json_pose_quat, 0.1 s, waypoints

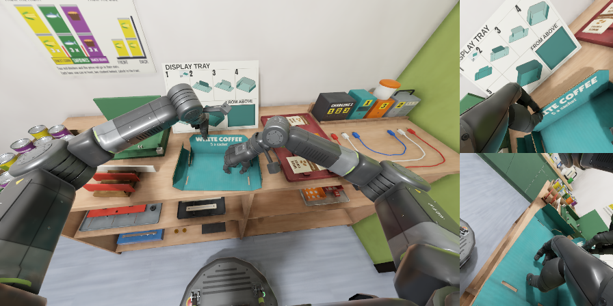R 434 -57 28, 10 0 -99, 7 100 1, 18, tips 15 23 125, 15 70 125, 7 43 74, -10 40 66, -21 39 59. L 567 48 93, -3 0 -100, -99 10 3, 0, tips 15 -40 123, 17 -51 125, 6 -45 62, -10 -43 56, -22 -42 51. Base. Head -5 44. Camera 109 -7 495, 67 -6 -74, -9 -100 1
{"right": {"position": [0.434, -0.057, 0.028], "rotation": [0.051, 0.033, 0.998, 0.004], "gripper": 0.018, "thumb": [0.015, 0.023, 0.125], "index": [0.015, 0.070, 0.125], "middle": [0.007, 0.043, 0.074], "ring": [-0.010, 0.040, 0.066], "little": [-0.021, 0.039, 0.059]}, "left": {"position": [0.567, 0.048, 0.093], "rotation": [0.012, 0.671, -0.741, -0.009], "gripper": 0.000, "thumb": [0.015, -0.040, 0.123], "index": [0.017, -0.051, 0.125], "middle": [0.006, -0.045, 0.062], "ring": [-0.010, -0.043, 0.056], "little": [-0.022, -0.042, 0.051]}, "base": [0.000, 0.000, 0.000], "head": [-0.086, 0.767]}

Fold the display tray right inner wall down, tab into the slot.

{"right": {"position": [0.433, -0.077, 0.058], "rotation": [0.050, 0.032, 0.998, 0.007], "thumb": [0.015, 0.024, 0.124]}, "left": {"position": [0.565, 0.048, 0.086], "rotation": [0.014, 0.670, -0.742, -0.015], "thumb": [0.019, -0.068, 0.109], "index": [0.024, -0.020, 0.108], "middle": [0.006, -0.044, 0.063]}, "head": [-0.092, 0.766]}
